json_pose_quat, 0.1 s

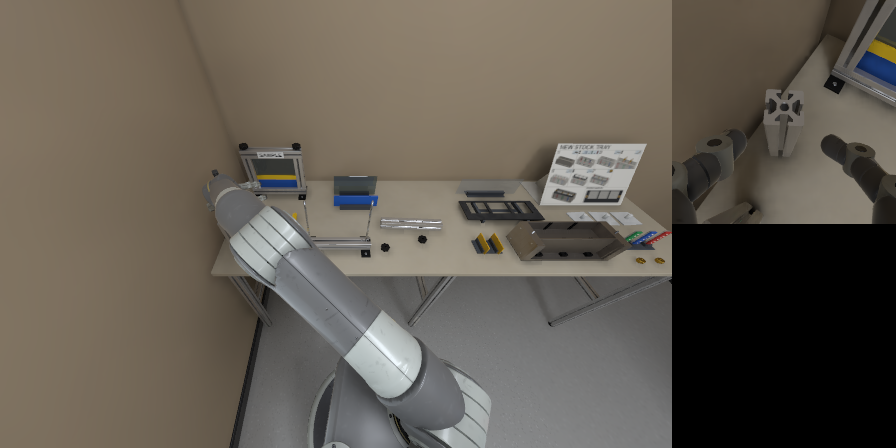R 590 716 189, 53 46 -72, 66 -75 0, 68, tips 0 -46 176, 30 124 157, 0 45 178, -30 124 157. Base. Camera 16 172 821, 64 12 -76, 19 -98 0
{"arm": {"position": [0.590, 0.716, 0.189], "rotation": [0.130, -0.867, -0.325, -0.354], "gripper": 0.068, "thumb": [0.000, -0.046, 0.176], "index": [0.030, 0.124, 0.157], "middle": [0.000, 0.045, 0.178], "ring": [-0.030, 0.124, 0.157]}, "base": [0.000, 0.000, 0.000]}

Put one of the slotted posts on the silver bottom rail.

{"arm": {"position": [0.607, 0.731, 0.165], "rotation": [0.131, -0.867, -0.325, -0.355], "gripper": 0.060, "thumb": [0.000, -0.042, 0.176], "index": [0.030, 0.125, 0.157], "middle": [0.000, 0.040, 0.178], "ring": [-0.030, 0.125, 0.157]}}
